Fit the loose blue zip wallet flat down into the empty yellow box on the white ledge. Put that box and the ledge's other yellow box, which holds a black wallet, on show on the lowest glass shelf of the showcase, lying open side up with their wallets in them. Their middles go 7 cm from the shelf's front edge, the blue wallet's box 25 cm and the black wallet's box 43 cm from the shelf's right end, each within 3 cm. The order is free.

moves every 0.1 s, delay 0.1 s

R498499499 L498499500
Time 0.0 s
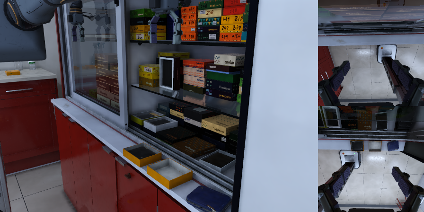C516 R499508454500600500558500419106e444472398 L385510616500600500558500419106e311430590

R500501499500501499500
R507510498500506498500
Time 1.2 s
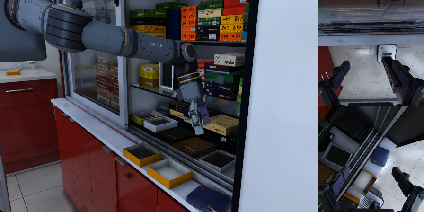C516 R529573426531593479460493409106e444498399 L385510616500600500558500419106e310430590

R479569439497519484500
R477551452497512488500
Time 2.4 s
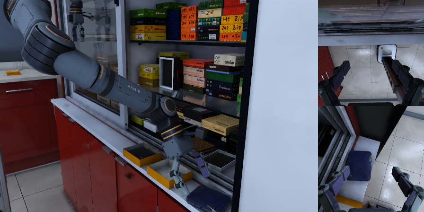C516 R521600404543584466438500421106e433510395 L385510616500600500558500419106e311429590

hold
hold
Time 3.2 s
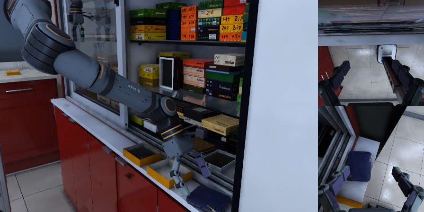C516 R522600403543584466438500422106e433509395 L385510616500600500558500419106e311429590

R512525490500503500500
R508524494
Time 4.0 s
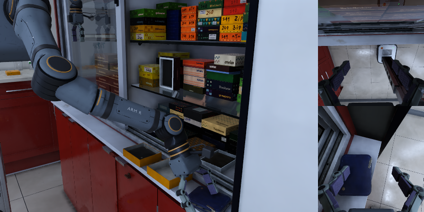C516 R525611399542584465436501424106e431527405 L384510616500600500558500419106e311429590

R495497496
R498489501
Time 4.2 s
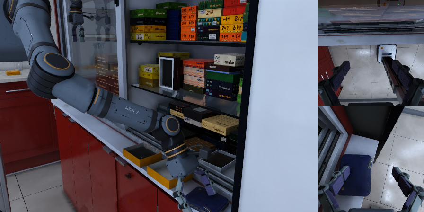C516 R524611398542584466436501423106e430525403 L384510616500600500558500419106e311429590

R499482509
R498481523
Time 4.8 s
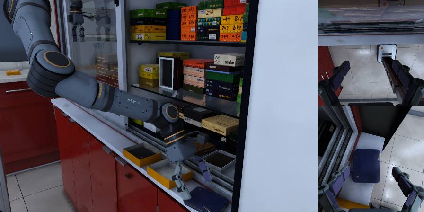C516 R523606409542584465436500424106e430524402 L385510616500600500558500419106e311429590

R498498508
L498499499
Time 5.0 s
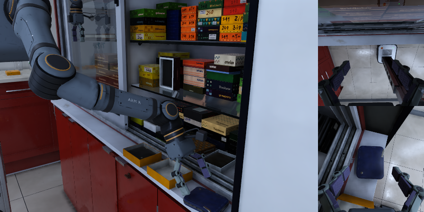C516 R523605412542584465435500424106e430526403 L385510616500600500558500419106e311429590

hold
hold
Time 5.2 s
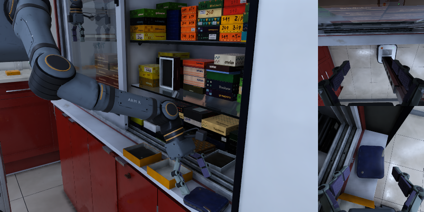C516 R523605412542584465435500424106e430526403 L385510616500600500558500419106e311429590

R499503500500502500500
R498507501500505500500
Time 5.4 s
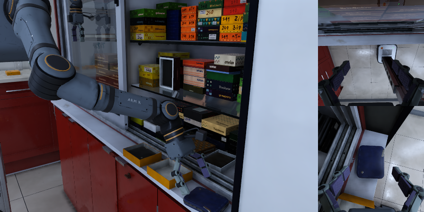C516 R523605412542584465435500424106e430526403 L385510616500600500558500419106e311429590

R498511501500505500500
R498512501
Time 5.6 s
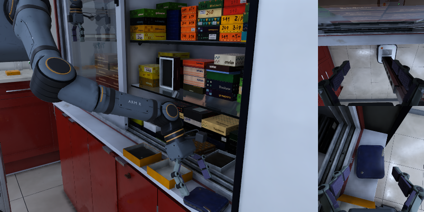C516 R523607413540584464433500426106e430528405 L385510616500600500558500419106e311429590

R498512500
R499511500
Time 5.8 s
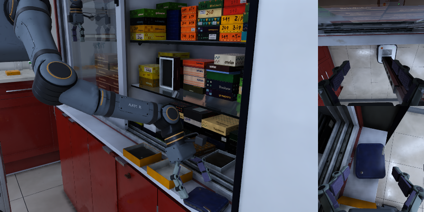C516 R523609413540584463432500427106e430530407 L385510616500600500558500419106e311429590

R499508500
hold
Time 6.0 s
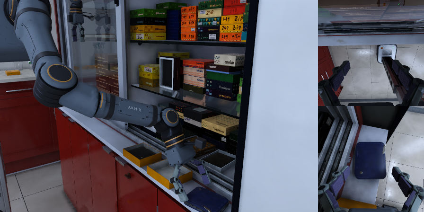C516 R523612413540584463432500427106e429532409 L385510616500600500558500419106e311429590

hold
hold
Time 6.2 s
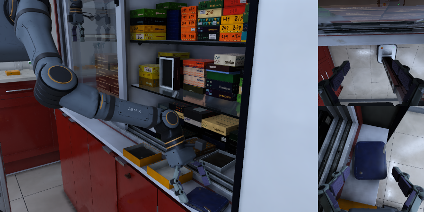C516 R523612413540584463432500427106e429533409 L385510616500600500558500419106e311429590

R499498500500501500473
hold
hold
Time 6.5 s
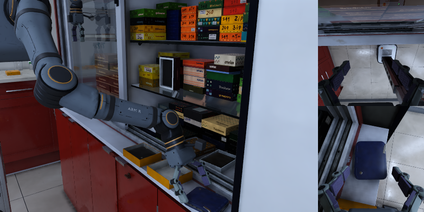C516 R523612413540584463432500427106e429533410 L385510616500600500558500419106e311429590

R499499500
hold
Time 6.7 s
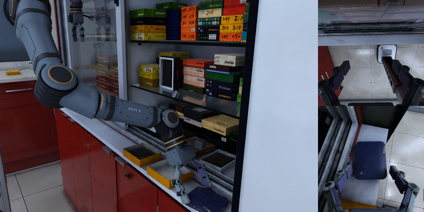C516 R523612413539584463431500427090e429533410 L385510616500600500558500419106e311429590

hold
hold
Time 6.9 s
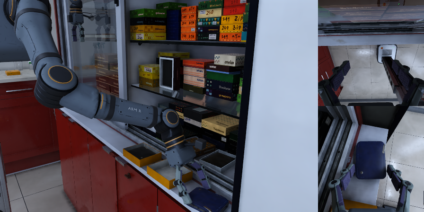C516 R523612413540584463431500427083e429533410 L384510616500600500558500419106e311429590

hold
R499492500
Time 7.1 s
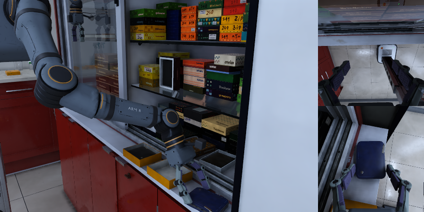C516 R523612413539584463431500427082e429533410 L384510616500600500558500419106e311429590

R499482500
R499467501
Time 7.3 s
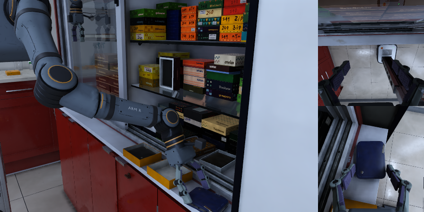C516 R523611413539584463431500427082e429532409 L385510616500600500558500419106e311429590

R496460505501501501500
R487465519503503503500
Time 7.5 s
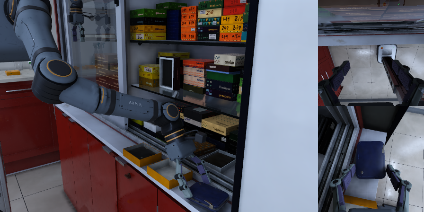C516 R523605413540584463431500427082e430529406 L385510616500600500558500419106e311429590

R477476534505505505500
R469486545507506506500
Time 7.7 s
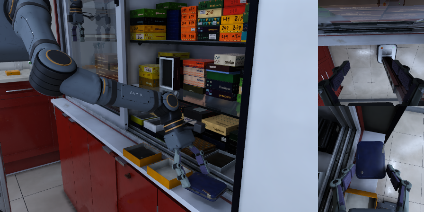C516 R521599417538585464430501429082e431523402 L385510616500600500558500419106e311429590

R466492550508507507500
R465494551508507508500
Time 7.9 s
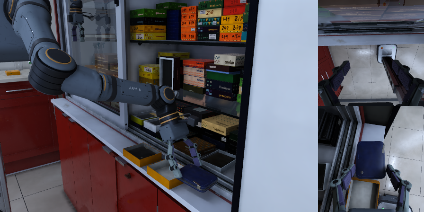C516 R515597425533588466427501431082e431522402 L385510616500600500558500419106e311429590

R467495550508507508500
R470495546507506507500
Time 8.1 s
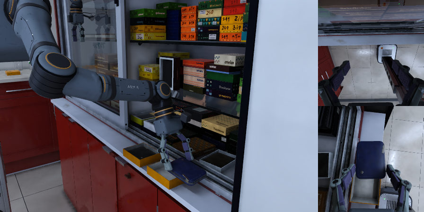C516 R509597434528591469424501435082e431525403 L385510616500600500558500419106e311429590

R475495540506506506500
R481496531505505504500
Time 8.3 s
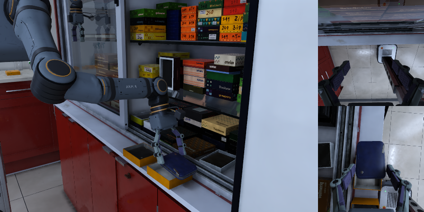C516 R504596442523593472422500437082e430529406 L385510616500600500558500419106e311429590

R486497523504503503500
R491498513
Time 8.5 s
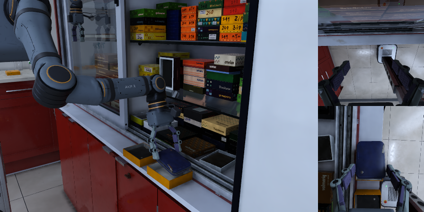C516 R501595447520594474420500440082e429532409 L385510616500600500558500419106e311429590

R496498505501501501500
R498499501
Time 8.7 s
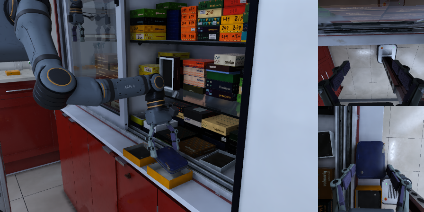C516 R500595449519595475420500440082e428534410 L385510616500600500558500419106e311429590

R499499500
hold
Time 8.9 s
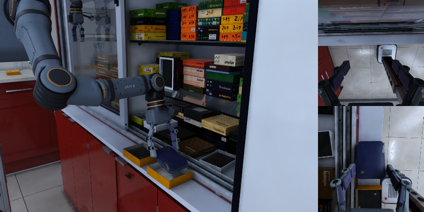C516 R500595449518595475419500441082e428534411 L385510616500600500558500419106e311430590

R500500500
R500505501
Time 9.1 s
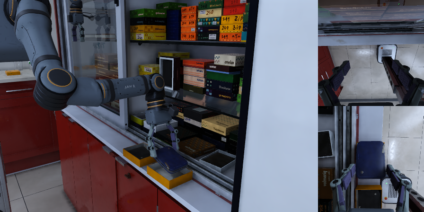C516 R500595449518595475419500441082e428534411 L385510616500600500558500419106e311430590

R501511502500499500500
R500514502
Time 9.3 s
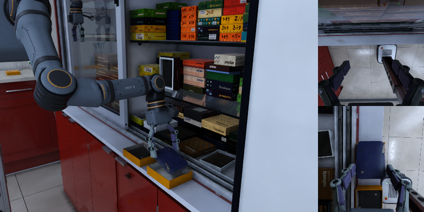C516 R500596450518595475419500441082e428535411 L385510616500600500558500419106e311430590

R500514501
R499514500
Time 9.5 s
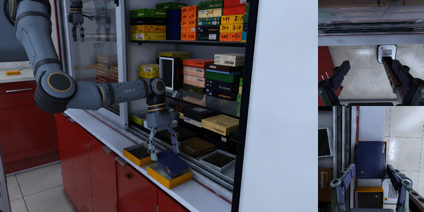C516 R501599450518595475420500440082e427537413 L385510616500600500558500419106e311429590

R499513500
R499513500
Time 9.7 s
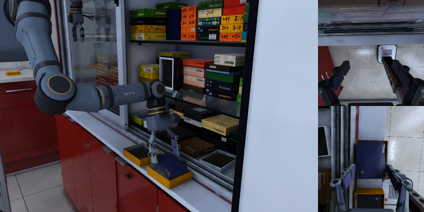C516 R501602450518595475420500440082e426539415 L385510616500600500558500419106e311429590

R499511500
R499507500
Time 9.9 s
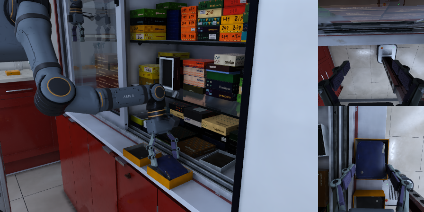C516 R501604450518595475420500440082e425540416 L385510616500600500558500419106e311430590

R499503500501500499524
hold
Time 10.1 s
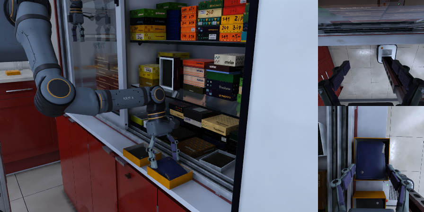C516 R501606450518595475420500440082e425541417 L385510616500600500558500419106e311430590

hold
R499499500500500500500
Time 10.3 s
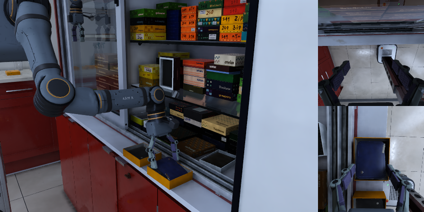C516 R500606450519595476420501440086e424541417 L384510616500600500558500419106e311430590

R499499500
hold
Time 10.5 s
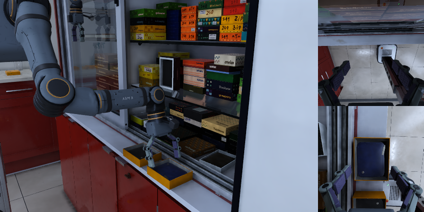C516 R500606450519595476420500440106e424541417 L385510616500600500558500419106e311430590

hold
R499499499498500498500
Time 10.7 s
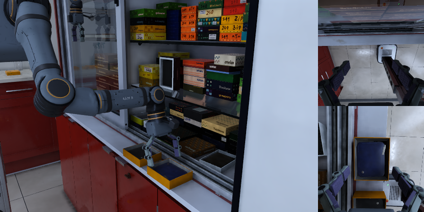C516 R500606450519595476420500440106e424541417 L385510616500600500558500419106e311429590

R499498499495500496500
R499497500491500493500
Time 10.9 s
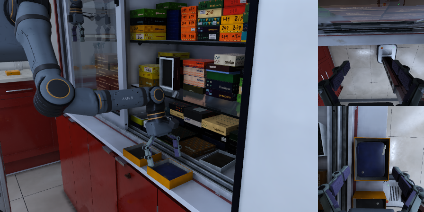C516 R501606450520595474420501440106e424541417 L385510616500600500558500419106e311429590

R499496501488500491500
R499495501487500490500
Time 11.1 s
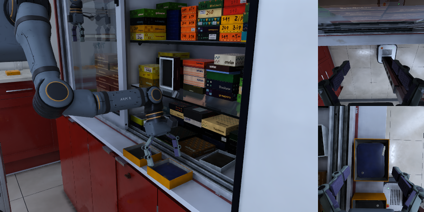C516 R501606450524592469420500440106e423543419 L385510616500600500558500419106e311429590

R499495500487500490500
R499496500490500492500
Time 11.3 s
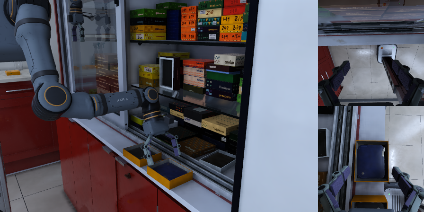C516 R500605450529588462420500440106e420546423 L385510616500600500558500419106e311429590

R499497500492500494500
hold
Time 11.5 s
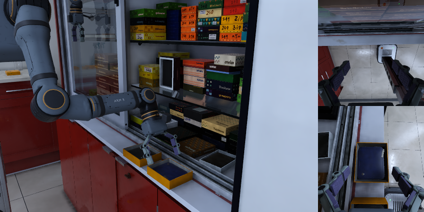C516 R500604451533584457420501440106e417549426 L384510616500600500558500419106e311429590

hold
hold
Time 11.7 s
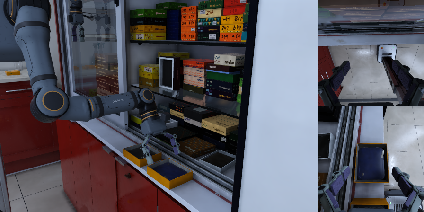C516 R500604451534582455420500440106e416550428 L384510616500600500558500419106e311429590

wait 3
R500500499
hold
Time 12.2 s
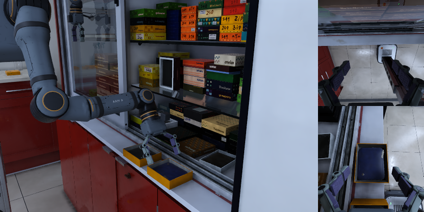C516 R500604451534582454420500440106e416550428 L384510616500600500558500419106e311429590

hold
hold
hold
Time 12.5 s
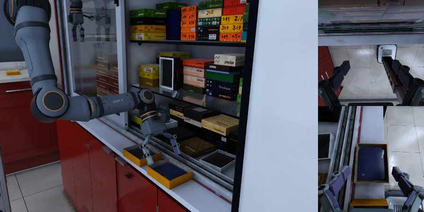C516 R501604451534582454420500440106e416550428 L385510616500600500558500419106e311430590

R499500499 L499498499
Re499497503 L499495499e501495500
Re498494505 L499491499e501491500
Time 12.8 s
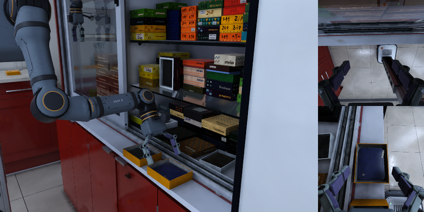C516 R501604450534582454420500440106e416550428 L385510616500600500558500419106e311429590

Re498490507 L499487499e501488501
Re497488508 L498485499e501485501
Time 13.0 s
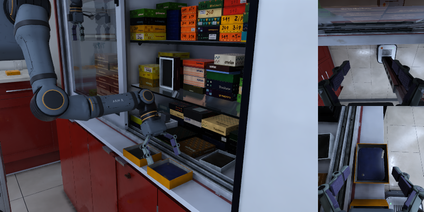C516 R501604450534582454420500440106e416549429 L385508616500600500558500419106e311428590

Re497486509 L499481500e501482500
Re497483510 L499479500e502479500
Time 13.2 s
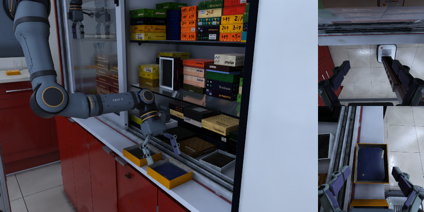C516 R501604450534582454420500440106e415547430 L385506616500600500558500419106e311426590

Re497481511 L499476499e502476500
Re498479512 L499475499e502475500
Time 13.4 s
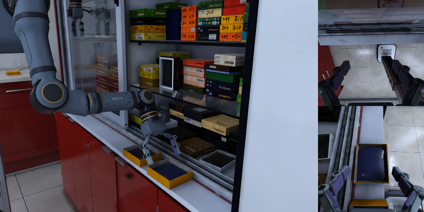C516 R501604450534582454420500440106e415544431 L385502616500600500558500419106e311422590

Re499478512 L499474499e501474500
Re499478512 L499474499e502474500
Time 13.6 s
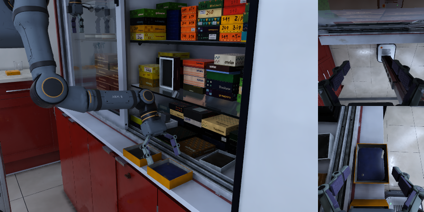C516 R501604450534582454420500440106e414541433 L385497616500600500558500419106e311418590

Re500478512 L499474499e501474500
Re501478512 L499474499e502474500
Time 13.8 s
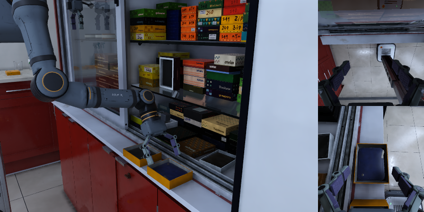C516 R501605450534582454420500440106e414537435 L385493616500600500558500419106e311413590

Re502477512 L499475499e501475500
Re502478511 L499476499e501476500
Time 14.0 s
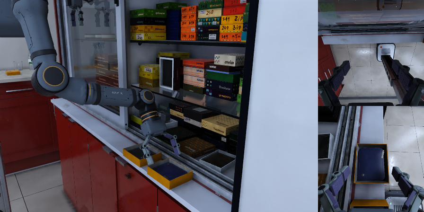C516 R501605450534582454420500440106e414533437 L385488616500600500558500419106e311409590

Re503480510 L498479499e501479500
Re503483509 L498482499e502482500
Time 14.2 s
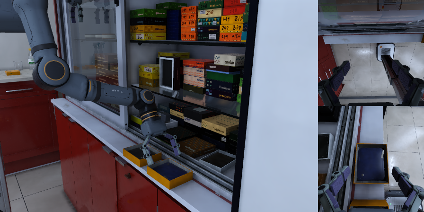C516 R501605450534582454420500440106e415529439 L385484616500600500558500419106e311405590

Re502486507 L499485499e502485500
L499488499e502488500
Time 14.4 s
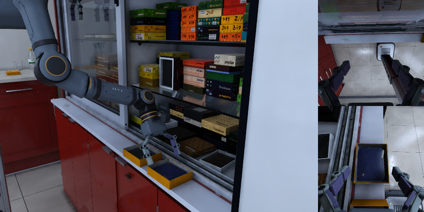C516 R500605450534582454420500440106e415526441 L384481616500600500558500419106e310402590

R500498500 L499492499e502492500
hold
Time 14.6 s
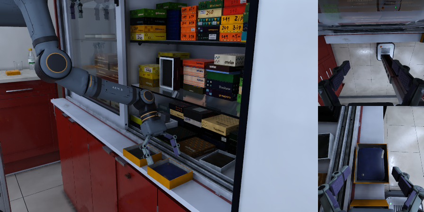C516 R501605450534582454420500440106e416524442 L384480616500600500558500419106e311399590

hold
hold
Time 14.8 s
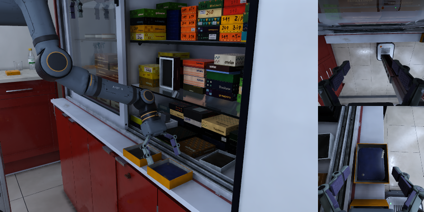C516 R501605450534582454420500440106e416523443 L385479616500600500558500419106e311398590

R499501498
R499503497500499500500
R499506497
